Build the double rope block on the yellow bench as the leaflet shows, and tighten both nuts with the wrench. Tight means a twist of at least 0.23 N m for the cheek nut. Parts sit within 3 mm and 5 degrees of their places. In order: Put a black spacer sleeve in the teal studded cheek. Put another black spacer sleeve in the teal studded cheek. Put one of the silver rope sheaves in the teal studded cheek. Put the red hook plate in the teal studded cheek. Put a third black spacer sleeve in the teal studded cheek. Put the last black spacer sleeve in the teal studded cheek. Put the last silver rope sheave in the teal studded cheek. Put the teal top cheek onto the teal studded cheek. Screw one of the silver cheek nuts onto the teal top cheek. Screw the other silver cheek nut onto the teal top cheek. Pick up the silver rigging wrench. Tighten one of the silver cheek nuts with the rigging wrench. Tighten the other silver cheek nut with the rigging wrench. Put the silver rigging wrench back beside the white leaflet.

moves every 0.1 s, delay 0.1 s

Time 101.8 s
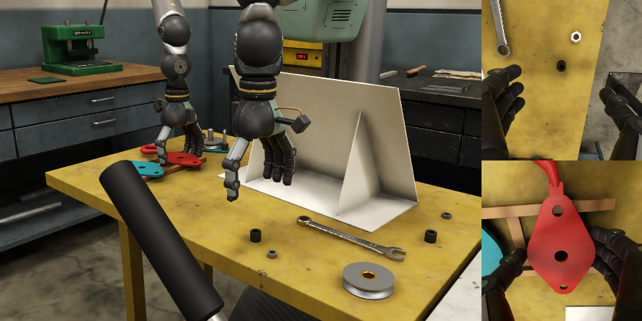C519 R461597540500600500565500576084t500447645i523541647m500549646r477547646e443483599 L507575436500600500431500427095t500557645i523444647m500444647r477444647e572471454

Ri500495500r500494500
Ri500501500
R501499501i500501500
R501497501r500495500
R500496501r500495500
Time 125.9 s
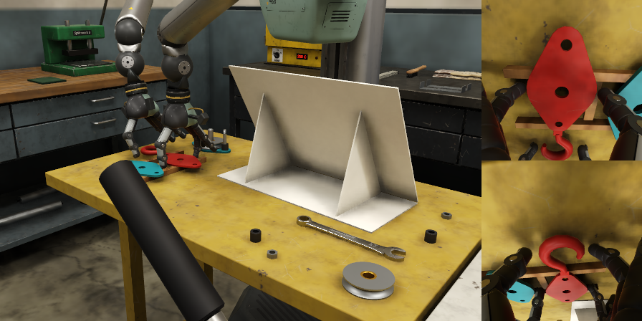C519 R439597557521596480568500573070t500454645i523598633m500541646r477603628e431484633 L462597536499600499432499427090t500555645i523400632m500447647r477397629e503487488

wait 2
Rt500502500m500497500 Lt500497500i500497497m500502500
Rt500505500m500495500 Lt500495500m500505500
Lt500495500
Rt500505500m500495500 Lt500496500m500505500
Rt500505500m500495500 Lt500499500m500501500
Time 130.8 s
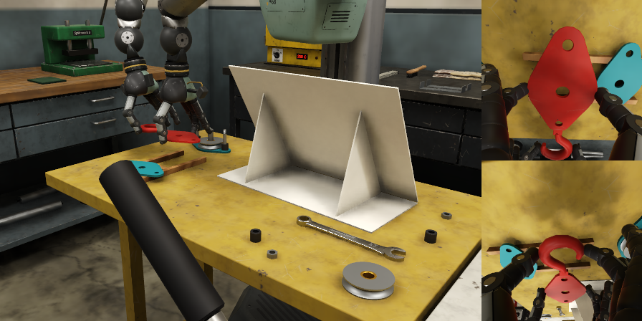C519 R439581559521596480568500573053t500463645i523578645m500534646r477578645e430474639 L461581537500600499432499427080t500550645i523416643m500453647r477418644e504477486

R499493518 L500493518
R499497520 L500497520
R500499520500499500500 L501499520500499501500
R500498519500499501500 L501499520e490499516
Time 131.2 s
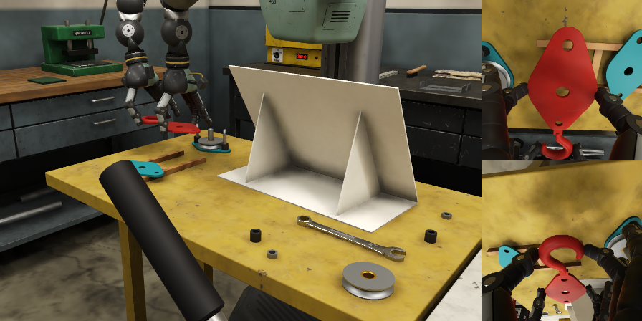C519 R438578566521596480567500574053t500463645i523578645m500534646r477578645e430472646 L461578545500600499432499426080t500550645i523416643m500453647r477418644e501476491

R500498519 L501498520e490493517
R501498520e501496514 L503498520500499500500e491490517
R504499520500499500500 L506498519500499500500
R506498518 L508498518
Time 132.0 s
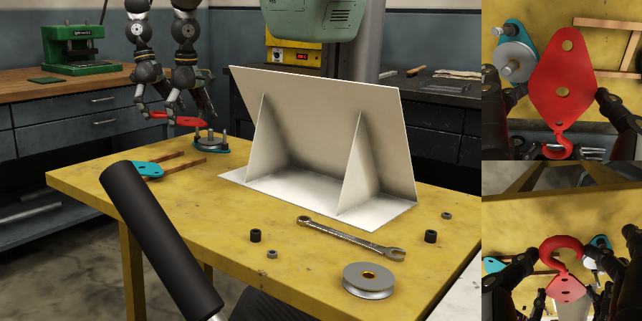C519 R441578583521596480566501575053t500463645i523578645m500534647r477578645e432470662 L465578562498600499434498425080t500550645i523416643m500453647r477418644e494474502

R515497514 L515499515
R515498513500499500500 L516499514e496500509
R515499513 L516499514
R515499514 L515499514
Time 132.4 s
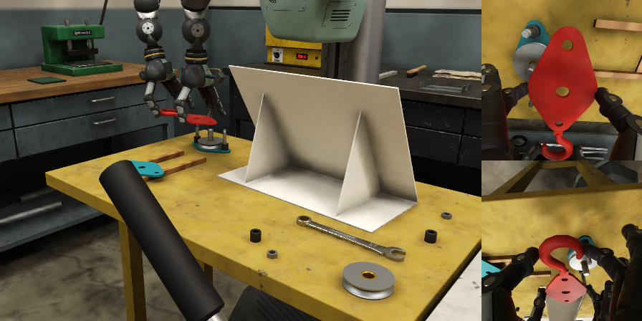C519 R447577589520596481565501576053t500463645i523578645m500534647r477578645e433470667 L471578569498600499434498425080t500550645i523416643m500453647r477418644e492475506

R515500514 L515499514500499500500
R514500512 L514500512
R512502510 L511501509
R508504507e502509507 L508504506
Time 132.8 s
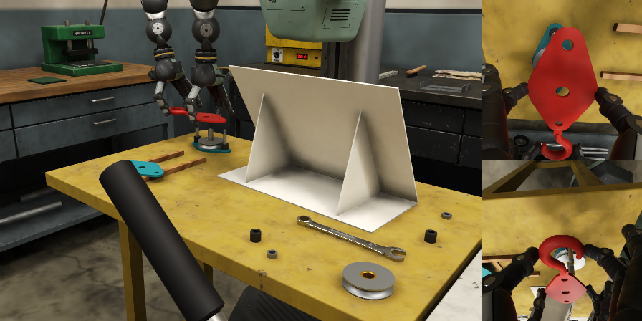C519 R453578595520596481565501576053t500463645i523578645m500534647r477578645e435471673 L477578575498600499435498424080t500550645i523416643m500453647r477418644e490476510

R505506504 L505506503
R503505501 L503506501
R502504500 L502504500
hold
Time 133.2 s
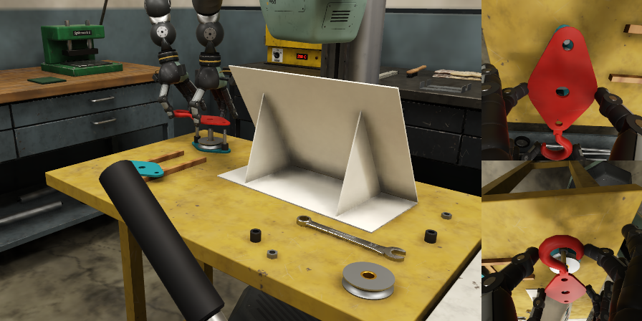C519 R455580597520596481565501576053t500463645i523578645m500534647r477578645e435474675 L479581577498600499435498424080t500550645i523416643m500453647r477418644e490478511

hold
L502498500
hold
hold
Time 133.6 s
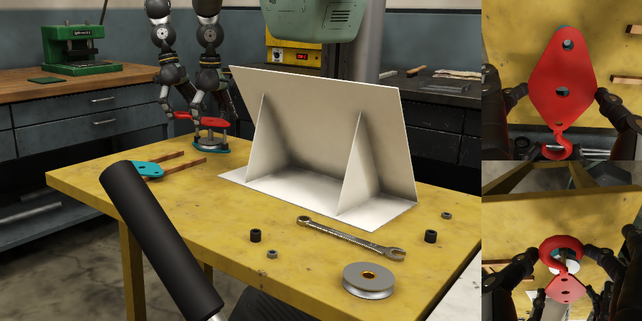C519 R455581597520596481565501576053t500463645i523578645m500534647r477578645e435475675 L479582577498600499435498424080t500550645i523416643m500453647r477418644e490479512

hold
R501498499
hold
hold
R501499499
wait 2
R502499499 L502500499
R502501500 L502502499
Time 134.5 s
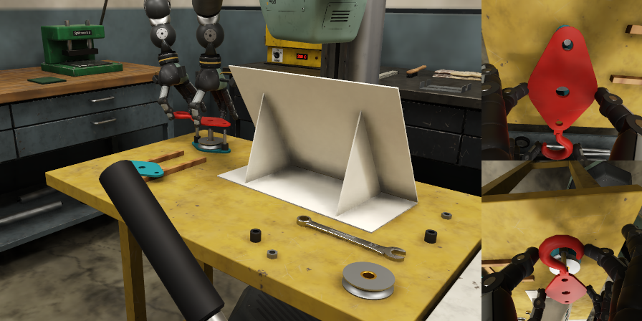C519 R455581597520596481565501576053t500463645i523578645m500534647r477578645e435475675 L479581577498600499435498424080t500550645i523416643m500453647r477418644e490479512

R501503500 L501503500
R501503499 L501504500
R501503499 L502503499
R502502499 L502502499501500501500
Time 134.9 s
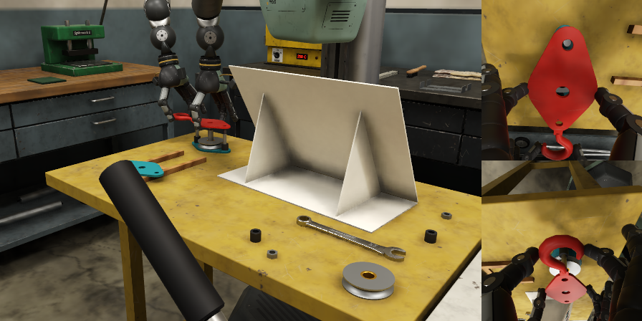C519 R455583597520596481565501576053t500463645i523578645m500534647r477578645e435476674 L479583577498600499435498424080t500550645i523416643m500453647r477418644e489480512

hold
hold
hold
hold
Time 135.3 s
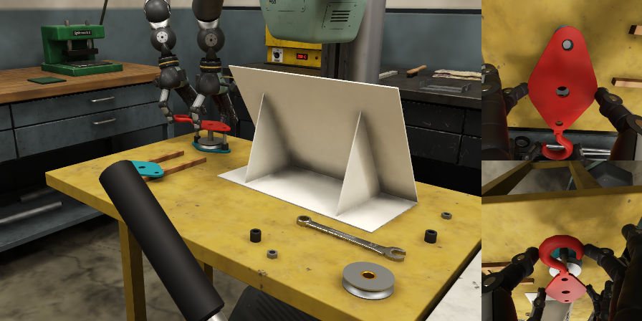C519 R455584597520596481565501576053t500463645i523578645m500534647r477578645e435476674 L479584577498600500435498424080t500550645i523416643m500453647r477418644e490481511

R501499500 L502499500
R501500500 L502500500
R501501500 L502501500
R501501500 L501501500
R501501499 L501502500
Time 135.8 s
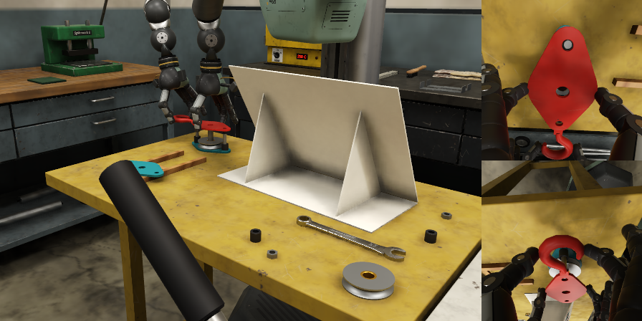C519 R455584597521596481565501576053t500463645i523578645m500534647r477578645e435477674 L479585577498600500435498424080t500550645i523416643m500453647r477418644e490481511

R501502499 L501502499
R501502499 L501502499
R501501500 L502502500
R501501500 L502502500
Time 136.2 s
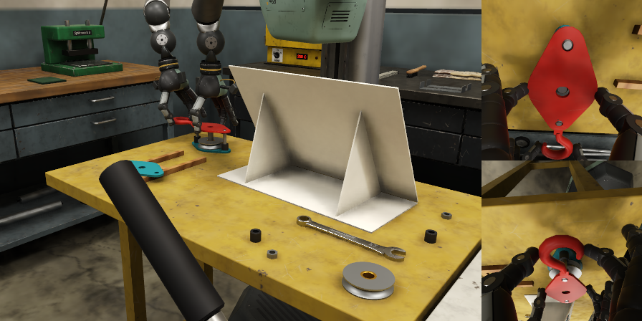C519 R455586597520596481565501576053t500463645i523578645m500534647r477578645e434477673 L479586577498600500435498424080t500550645i523416643m500453647r477418644e490482511

R501501500 L502501500
R501501500 L502502500
R501502500 L502502500
R501502499 L501503500
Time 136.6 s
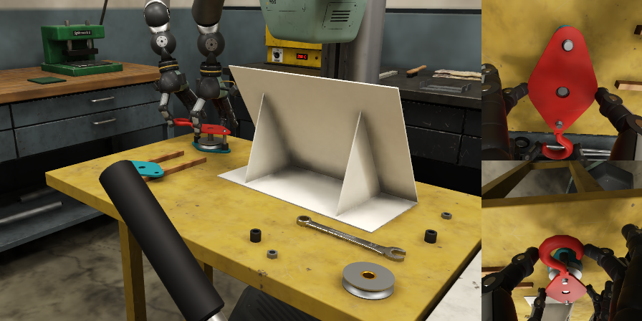C519 R455587597521596481565501576053t500463645i523578645m500534647r477578645e434478673 L479587577498600500435498424080t500550645i523416643m500453647r477418644e490483511

R501501499 L501502500
hold
Le499497503
hold
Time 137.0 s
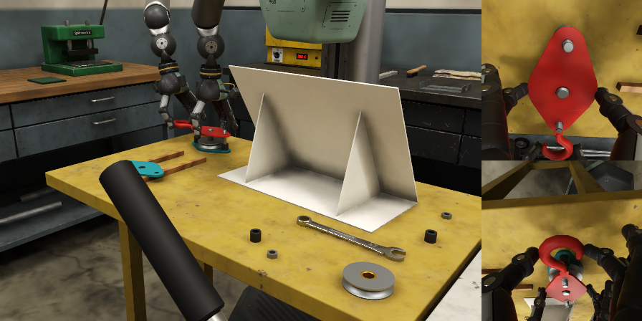C519 R455588597521596481565501576053t500463645i523578645m500534647r477578645e434479673 L479589577498600500435498424080t500550645i523416643m500453647r477418644e490484512

hold
R501500500 L502500500500500500500
R501502500 L501501500
R501503500 L501503500
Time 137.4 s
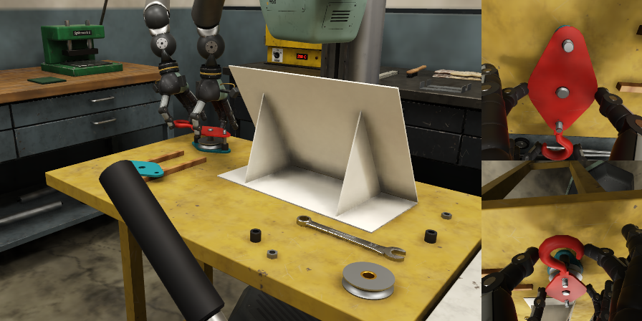C519 R455588597520596481565501576053t500463645i523578645m500534647r477578645e434479673 L479589577498600500435498424080t500550645i523416643m500453647r477418644e489484512

R501504500 L502504500
R501505500 L502505500
R501505500 L502505500
R501505500 L502505500
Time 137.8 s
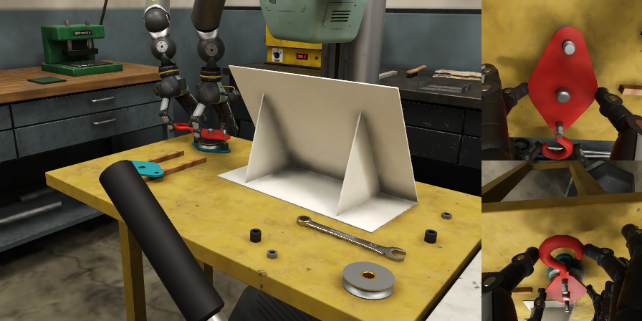C519 R455591597521596481565501576053t500463645i523578645m500534647r477578645e434480672 L479591577498600500435498424080t500550645i523416643m500453647r477418644e489485512

R501504500 L502505500
R501503500 L501504500
R501503500e501508502 L501503500
R501502500 L501502500
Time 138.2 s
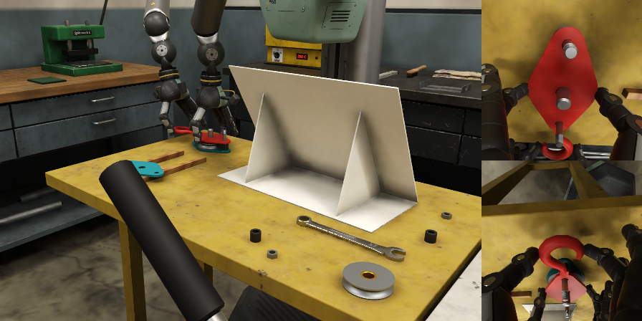C519 R455593597521596481565501576053t500463645i523578645m500534647r477578645e434482672 L479594577498600499435498424080t500550645i523416643m500453647r477418644e489487513

R501501500e501508502 L502501500
hold
hold
hold
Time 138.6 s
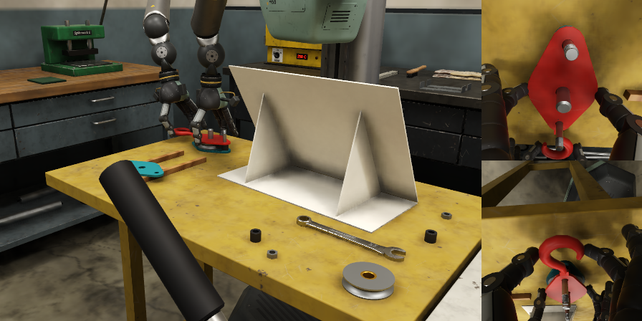C519 R455594597520596481565501576053t500463645i523578645m500534647r477578645e434485673 L479595577498600500435498424080t500551645i523416643m500453647r477418644e489488513

hold
R501500500t500512498m500481496 L501501500t500487500i500496498m500519498
Rt500504499m500493499 Lt500496500i500499499m500507500
R501500500500500500500t500499500m500501500 Lt500501500i500501500m500499500
Li500501501
Rt500499500m500501500 Li500503502m500499500
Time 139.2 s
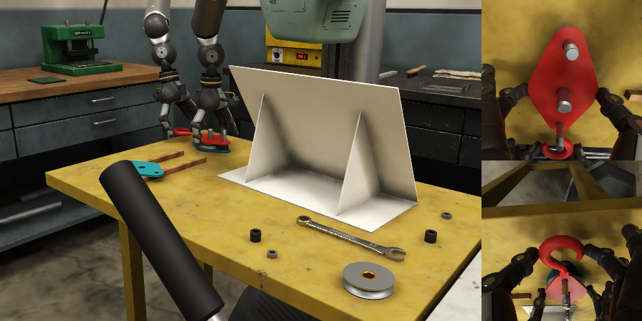C519 R455595597520596481565501576055t500462645i523578645m500535647r477578645e434485673 L479595577498600500435498424082t500552645i523416643m500453646r477418644e489488513

Rt500499500 Lt500501500m500499500
Rt500497500i500502499m500503500r500502499 Lt500503500i500497498m500496500r500496498
Rt500492500i500509495m500507500r500509495 Lt500507500i500490494m500492500r500491494
Rt500491500i500516491m500508500r500514493 Lt500510500i500487492m500491500r500489493
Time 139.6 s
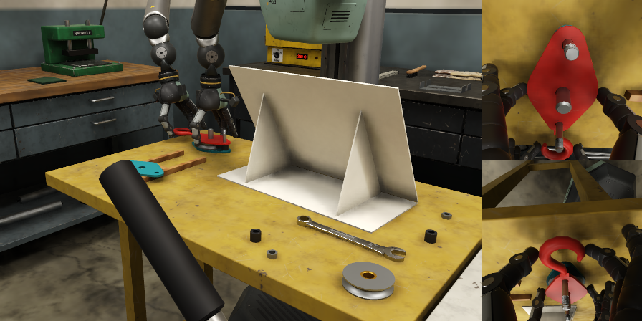C519 R455595597521596481565501576057t500461645i523578645m500537647r477578645e434485673 L479595577498600499435498424085t500553645i523418644m500450646r477417644e489488513

Rt500494500i500517490m500506500r500518489 Lt500506500i500486490m500494500r500490493
Rr500515491 Lt500503500i500489492r500489491
Ri500509493m500501500r500511492 Li500492494r500490492
Rt500501500i500507494r500507495 Lt500499500i500496496
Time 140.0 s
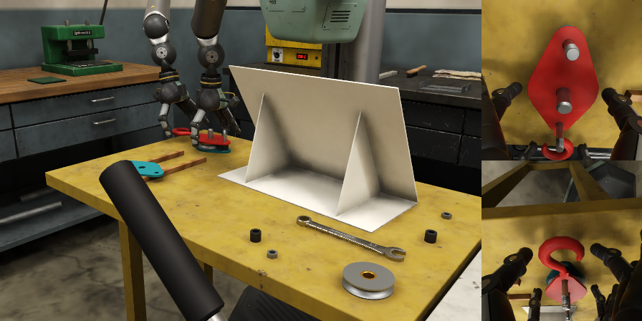C519 R455595597521596481565501576072t500454645i523595635m500544647r477595635e434485673 L479595577498600500435498424101t500561645i523403634m500442647r477405636e489488513

Rr500504497 Li500496497
hold
Ri500502499 L502498499
R501496500 L502494499
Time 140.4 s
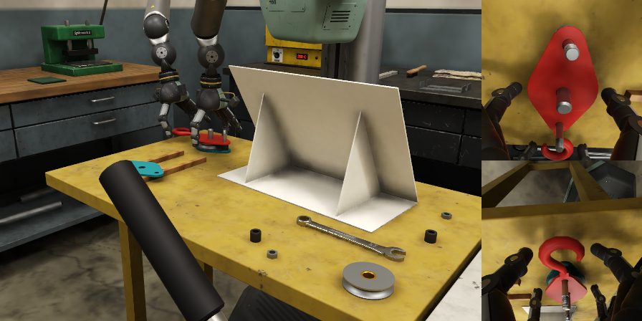C519 R455595597521596481565501576072t500454645i523601630m500544647r477602630e434485673 L479595577498600499435498424100t500560645i523398630m500442647r477398630e489488513

R500492500 L502489500500501499500
R500487500 L502484500
R500483501 L501478500500501500500e499482500
R499480502 L501473499500502500500
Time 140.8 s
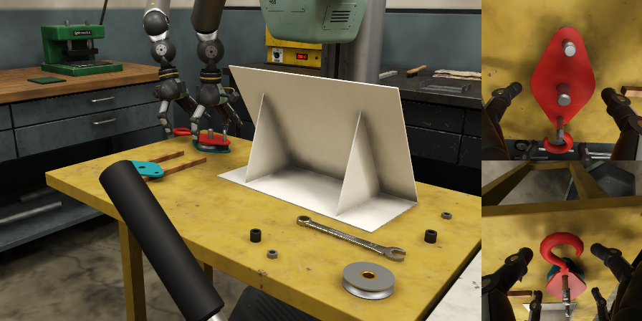C519 R455592597521596481565501576072t500454645i523603629m500544647r477602629e435484674 L479591577499600499434499425100t500560645i523398629m500442647r477398629e489485512

R499477502 L500469498500502499500
R494474504501500501500 L494467490500502499500
R488473507502500502500 L487467482e508464489
R482477510504501504500 L481476474500501499500
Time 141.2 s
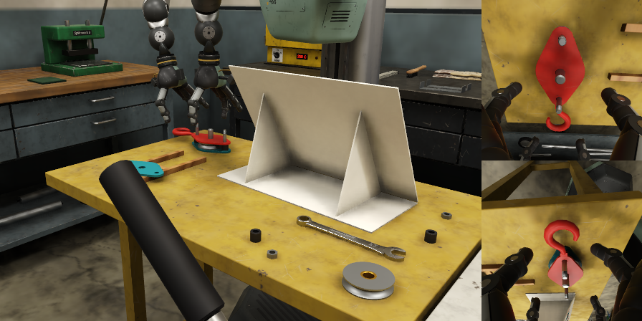C519 R453582599520596481565501576072t500454645i523603629m500544647r477602629e436479678 L478578575499600499432499427100t500560645i523398629m500442647r477398629e491475509

R478482513505501505500 L476487469
R476486513505501505500 L474495466e509492484
R475488512505501505500 L473498465
R474490512505501506500 L474500466
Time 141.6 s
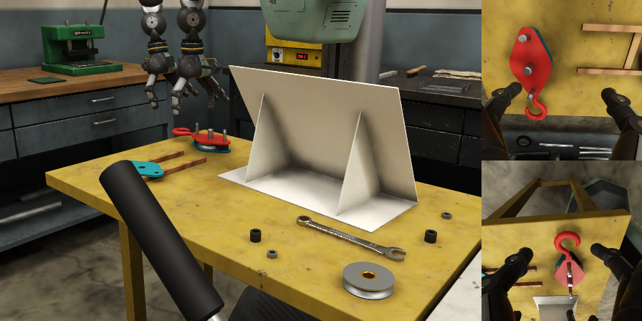C519 R443574604513598487566501575072t500454645i523603629m500544647r477602629e438473681 L467571562501600500432500427100t500560645i523398629m500442647r477398629e495466502

R474490513506501506500 L475501465t500498500m500502500
R477490512505502505500 L476499465t500495500m500505500
R481492510505501505500 L476498465t500491500m500509500
R484493508504501504500e499492494 L475498465t500489500m500511500
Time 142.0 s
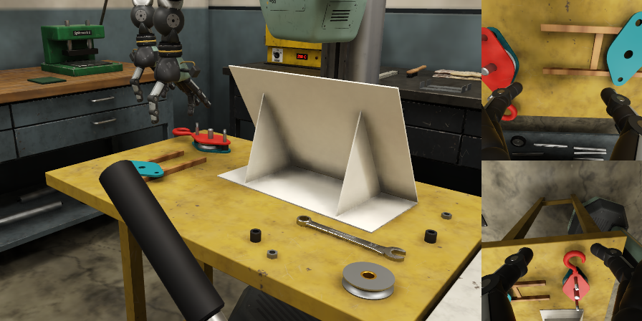C519 R431570610505600494567501574072t500454645i523603629m500544647r477602629e438470681 L455571547501600500431500427097t500559645i523398629m500444647r477398629e498465496

R487494506503501503500 L476499464t500491500m500511500
R491495505502501503500 L481499461t500493500m500511500e503498496
R495496504502500502500 L489499460t500494500m500512500
R498498502 L501500457t500494500m500512500
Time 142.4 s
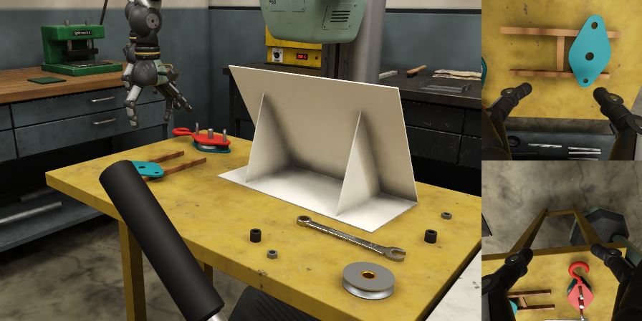C519 R424567613500600499568501573072t500454645i523603629m500544647r477602629e438467680 L445571531501600500431500427075t500549645i523398629m500456647r477398629e500465494

L512501457t500493500m500512500
L521501460t500492500m500512500
L527501463t500491500m500505500
L528500465t500490500m500505500
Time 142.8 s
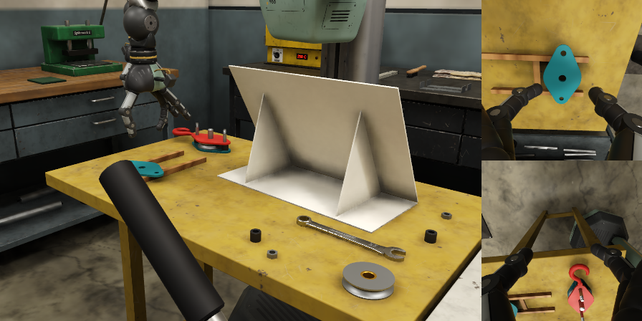C519 R423567614500600500568500573072t500454645i523603629m500544647r477602629e438467680 L448571513500600500431500427055t500542645i523398629m500470647r477398629e508464484

L528500466t500488500m500503500e525495479
L528501467t500488500
L527501467t500497499i500501501m500507498
L528502465t500499500i500499500m500501500
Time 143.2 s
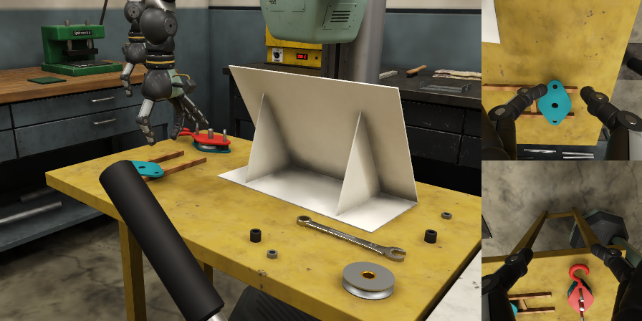C519 R423567614500600500568500573072t500454645i523603629m500544647r477602629e438467680 L460572497500600500431500427038t500531645i523398629m500475647r477398629e520462473

L528501465t500498500e530508480
L528500464t500496500i500501500m500503500
L530500463t500491498i500503503m500512496r500504504
L529500465t500498500i500499499m500499500r500499500e533511484
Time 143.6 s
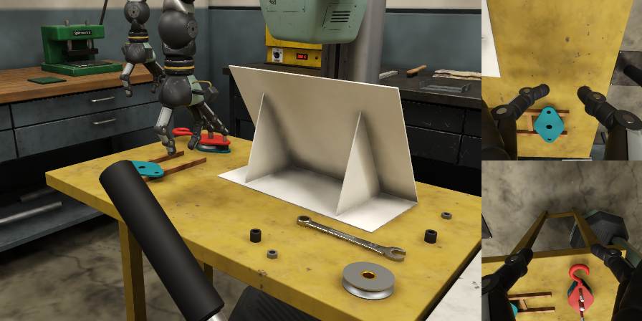C519 R423567614500600500568500573072t500454645i523603629m500544647r477602629e438467680 L472573481500600500431500427033t500528645i523398630m500477646r477398629e535464464

R501499501 L529501466i500496496
L530501465i500497497
L530500465i500497497
L528499467i500498498
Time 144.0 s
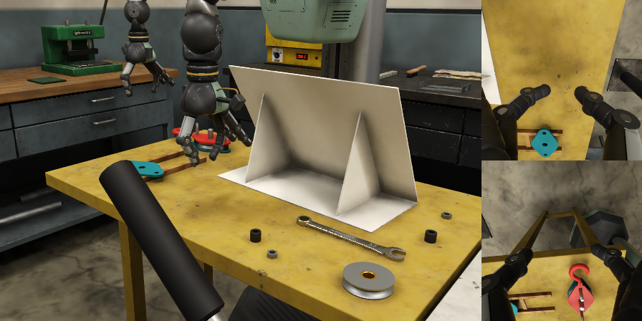C519 R423567613500600500568500573072t500454645i523603629m500544647r477602629e438467680 L485573465500600500431500427030t500525645i523400631m500478646r477398630e551468458

L527499467
L527500466
L528502465e523510497
L527506467
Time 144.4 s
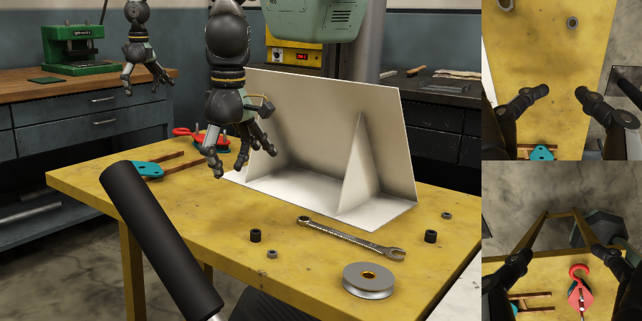C519 R423567614500600500568500573072t500454645i523603629m500544647r477602629e438467680 L497573450500600500432500427031t500526645i523401632m500477646r477398630e563469455

L525511470
L517518478499500500500
L510525487e497515499
L504525495
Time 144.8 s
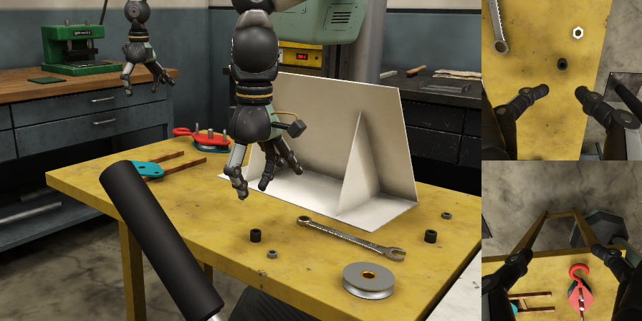C519 R424567613499600500568500573072t500454645i523603629m500544647r477602629e438467680 L507579437500600500431500427031t500526645i523401632m500476646r477398630e571474454

L501522500
L500516502
R501499501 L501511501
L501505501
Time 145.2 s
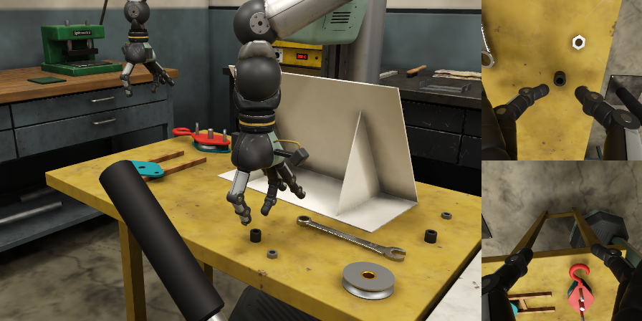C519 R423567613500600500568500573072t500454645i523603629m500544647r477602629e438467680 L508589435501600499431500427031t500526645i523401632m500476646r477398630e569479454

hold
hold
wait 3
R500500502 L501499502
R500500503
